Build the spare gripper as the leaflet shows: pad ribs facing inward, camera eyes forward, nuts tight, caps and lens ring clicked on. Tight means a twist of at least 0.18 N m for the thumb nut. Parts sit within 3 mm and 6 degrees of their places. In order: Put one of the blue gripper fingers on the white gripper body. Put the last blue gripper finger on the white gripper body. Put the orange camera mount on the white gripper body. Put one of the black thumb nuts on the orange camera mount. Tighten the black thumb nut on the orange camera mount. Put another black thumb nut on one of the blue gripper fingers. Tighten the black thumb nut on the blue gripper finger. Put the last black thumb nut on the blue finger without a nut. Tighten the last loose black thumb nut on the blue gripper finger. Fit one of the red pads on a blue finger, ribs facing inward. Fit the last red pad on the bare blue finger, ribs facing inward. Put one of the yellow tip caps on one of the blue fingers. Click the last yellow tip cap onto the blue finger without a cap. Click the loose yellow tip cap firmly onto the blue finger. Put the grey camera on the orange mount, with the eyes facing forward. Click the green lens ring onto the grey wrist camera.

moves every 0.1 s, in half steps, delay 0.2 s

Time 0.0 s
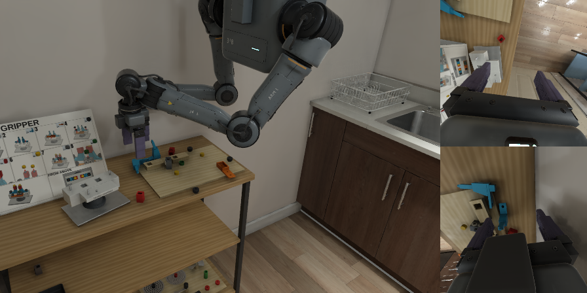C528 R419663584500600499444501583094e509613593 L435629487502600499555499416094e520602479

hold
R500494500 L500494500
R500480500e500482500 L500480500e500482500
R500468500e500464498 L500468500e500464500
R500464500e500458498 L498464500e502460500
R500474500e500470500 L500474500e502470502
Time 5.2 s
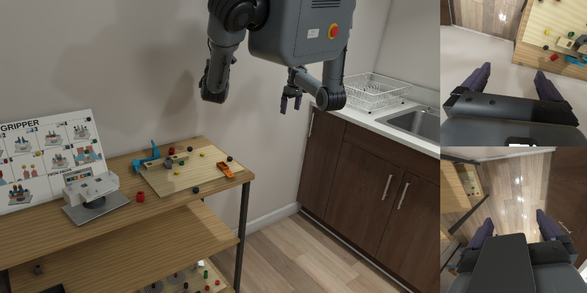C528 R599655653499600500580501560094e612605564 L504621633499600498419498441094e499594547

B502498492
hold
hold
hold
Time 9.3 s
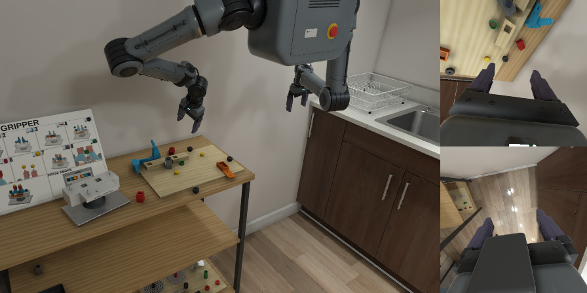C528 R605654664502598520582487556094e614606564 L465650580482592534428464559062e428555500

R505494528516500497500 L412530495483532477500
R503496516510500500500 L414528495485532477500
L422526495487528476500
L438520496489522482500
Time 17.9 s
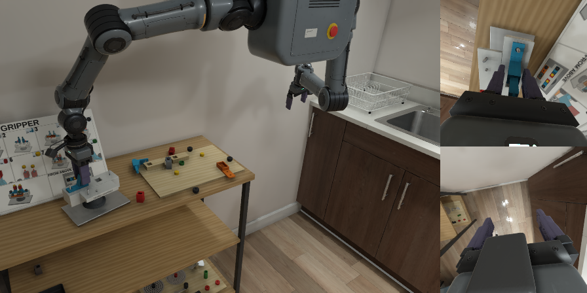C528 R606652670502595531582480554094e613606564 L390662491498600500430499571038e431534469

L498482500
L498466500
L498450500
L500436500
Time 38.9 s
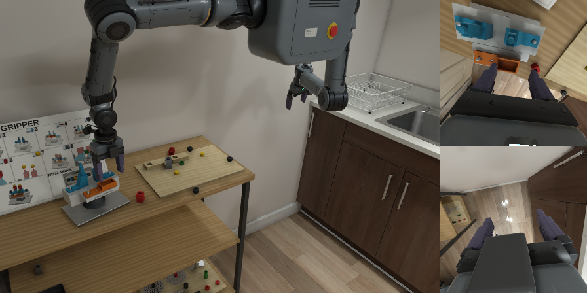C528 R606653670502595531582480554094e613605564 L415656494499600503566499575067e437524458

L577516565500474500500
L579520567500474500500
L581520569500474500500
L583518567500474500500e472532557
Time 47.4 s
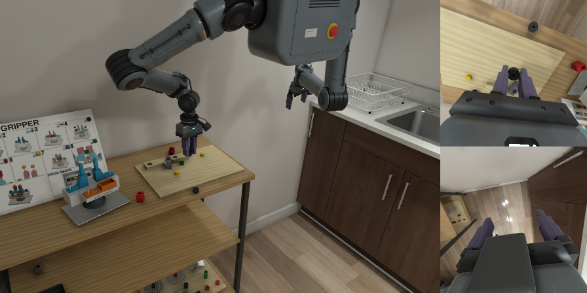C528 R606652670502595531582480554094e613606564 L471662540500600496427497432025e434559482

L421492433500476500500
L421490431500474500500
L421490433500476500500
L421492433502476502500
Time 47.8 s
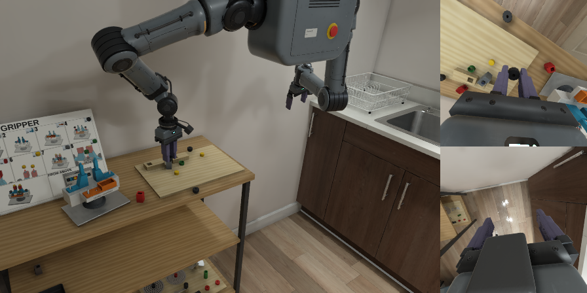C528 R606653670502595531582480554094e613606564 L454660526501600496442497419025e433542469

L421492435502474502500
L421490435500474500500
L421488435500476500500
L421490437500476502500
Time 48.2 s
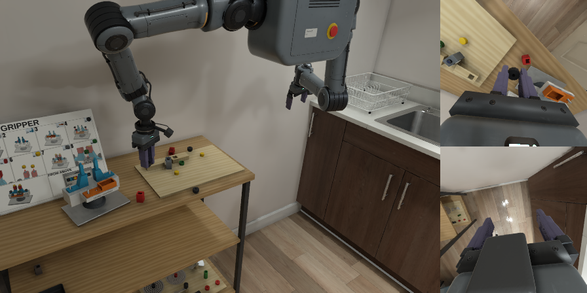C528 R606653670502595531582480554094e613606564 L434657509501600497461498408025e434528463

L421490437500476502500
L419488435502476500500
L419488433502474500500
L423492433500476500500
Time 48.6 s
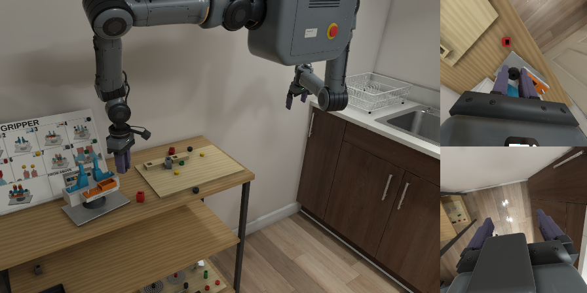C528 R606652670502595531582480554094e613606564 L418655497501600498477498403025e435521461

L431496437500478500500
L444504450500482502500
L461512468500488502500
L479518483500492500500
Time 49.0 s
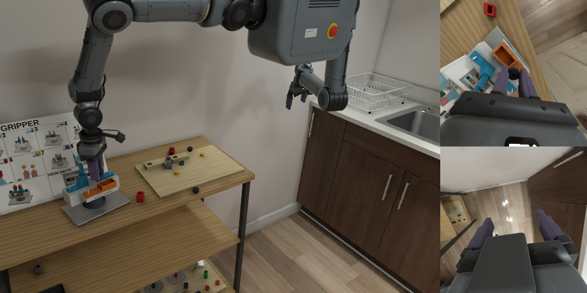C528 R606653670502595531582480554094e613606564 L400654481501600499496499400025e435520460

L492520492
L498518496
L500514500
L500506500
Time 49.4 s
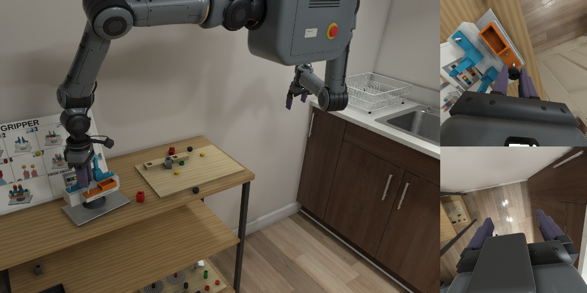C528 R606653670502595531582480554094e613606564 L397658479501600499500499400025e435525461

L502502502
hold
hold
hold
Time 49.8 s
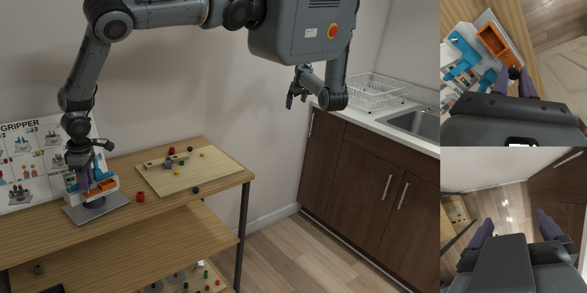C528 R606653670503595531582480554094e613606564 L397659479501600499499499400025e435526461

L502502502
L504504502
L504510502
L502514502500500498500
L502514500
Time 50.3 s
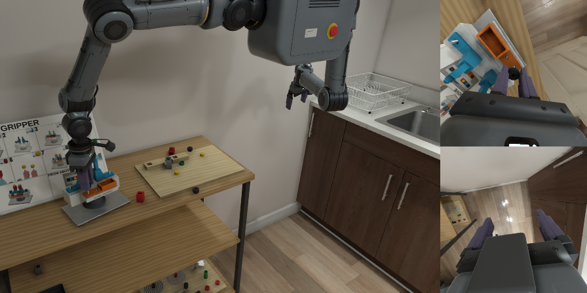C528 R606653670502595531582480554094e613606564 L398660479501600499499499400025e434526462

L502514500
L502512500
L500508502
hold
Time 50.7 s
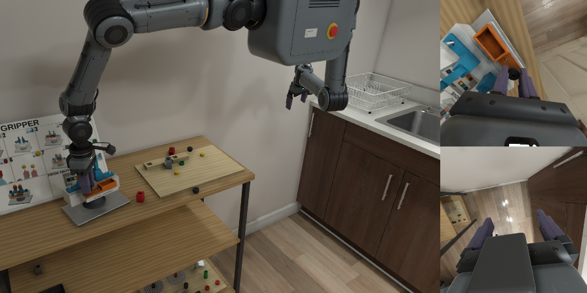C528 R606653670502595531582480554094e613606564 L398663479502600499499499400025e434529462

hold
L500504502500528500500
L500504502500558500500
L500504502500580500500
L500504502500598500500
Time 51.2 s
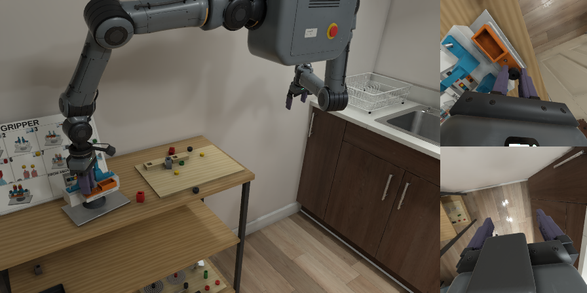C528 R606653670502595531582480554094e613606564 L398663479502600498485499401025e434529462

L500504502500604500500
L500504502500606500500
L500504502500608500500
L500504502500608500500
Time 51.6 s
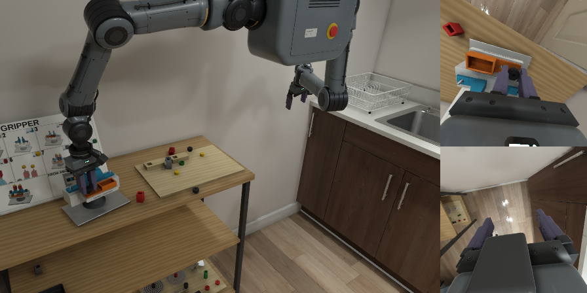C528 R606653670502595531582480554094e613606564 L399663479500600498423499437025e434529462

L500504502500606500500
L500504502500606500500
L500502504500606500500
L500502504500606500500
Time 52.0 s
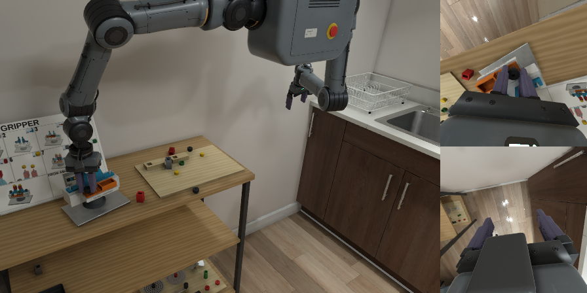C528 R606653670502595531582480554094e613606564 L399663478498600498401499513025e434529462

L500502504500606500500
L500502502500608500500
L500502504500608500500
L500502504500606500500
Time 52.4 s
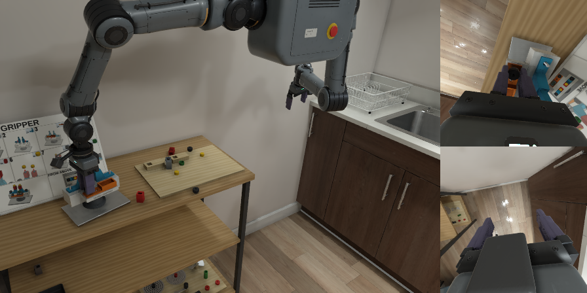C528 R606653670502595531582480554094e613606564 L398663477497600500442499581025e434529462

L500502504500606500500
L502502504500608500500
L502502504500608500500
L502502504500606500500
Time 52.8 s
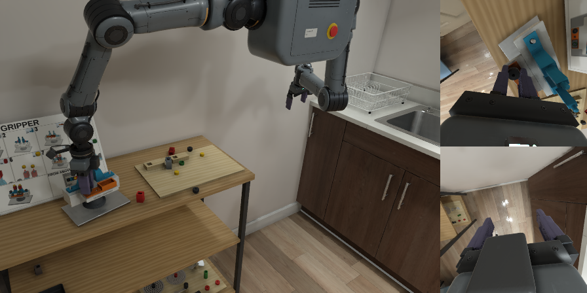C528 R606653670502595531582480554094e613606564 L397663477498600502529499596025e434529462

L502502504500606500500
L502502504500606500500
L502502502500606500500
L502502502500606500500
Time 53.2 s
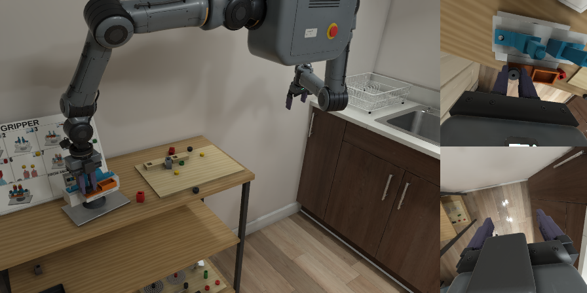C528 R606653670502595531582480554094e613606564 L397663478500600502585499553025e434529462

L502502502500604500500
L502502502500602500500
L502502502500588500500
L502502502500568500514
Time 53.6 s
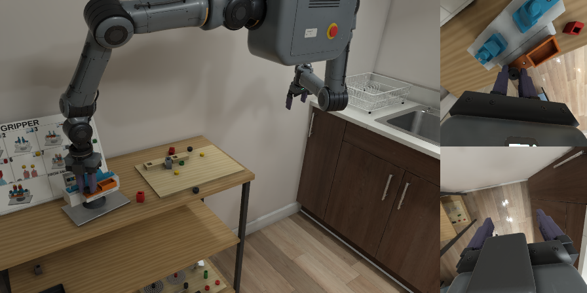C528 R606653670502595531582480554094e613606564 L397663479502600502594499466025e434529462

L502502502500538500507
hold
hold
hold
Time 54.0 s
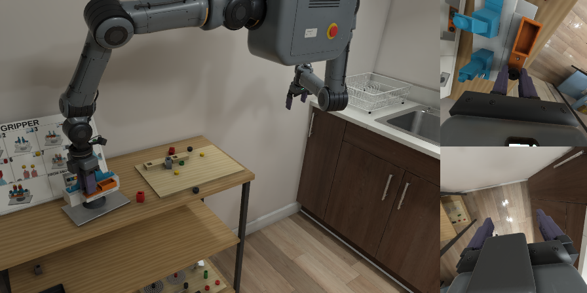C528 R606653670502595531582480554094e613606564 L397664479502600501578499437038e434529462

hold
hold
L498492500
L498484500498496502500
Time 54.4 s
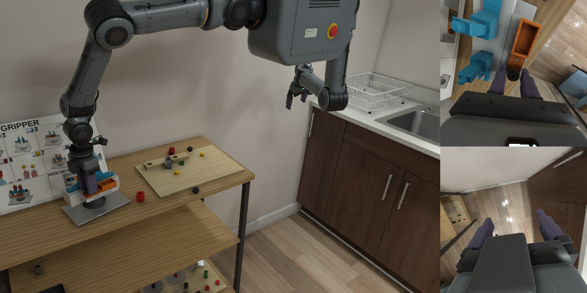C528 R606652670502595531582480554094e613606564 L397664479502600501578499438032e434529462

L498486500498470502500
L500492500500440500500
L500496500500414500500
L500498500500396500500
